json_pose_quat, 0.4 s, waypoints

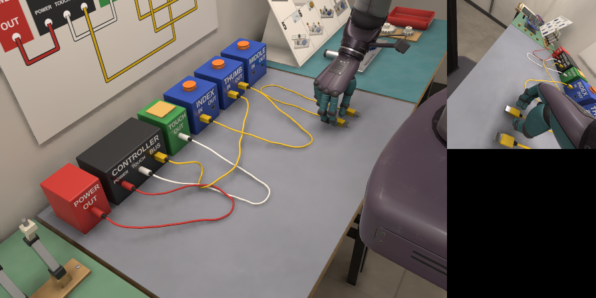R 392 -285 822, -3 0 -100, 13 99 0, 26, tips 15 27 124, 24 67 126, 7 67 125, -10 40 66, -21 39 60. Base. Camera 43 451 1394, 55 -54 -64, -75 -66 -8
{"arm": {"position": [0.392, -0.285, 0.822], "rotation": [0.015, -0.064, -0.998, -0.001], "gripper": 0.026, "thumb": [0.015, 0.027, 0.124], "index": [0.024, 0.067, 0.126], "middle": [0.007, 0.067, 0.125], "ring": [-0.010, 0.040, 0.066], "little": [-0.021, 0.039, 0.060]}, "base": [0.000, 0.000, 0.000]}

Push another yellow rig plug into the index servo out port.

{"arm": {"position": [0.392, -0.285, 0.814], "rotation": [0.015, -0.064, -0.998, 0.000], "gripper": 0.025, "thumb": [0.015, 0.027, 0.125], "index": [0.024, 0.068, 0.126], "ring": [-0.010, 0.040, 0.065]}}
